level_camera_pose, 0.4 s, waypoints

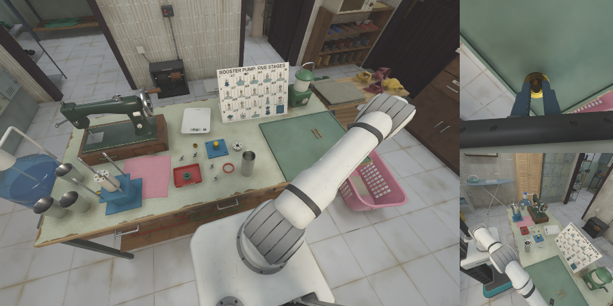R 633 746 551, 0 100 0, 28 0 96, 16. Base. Camera 801, 0 81 58, 100 0 0
R658686388500600500528500596016 B500500500

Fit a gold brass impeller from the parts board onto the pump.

R625673381500600500522500598000
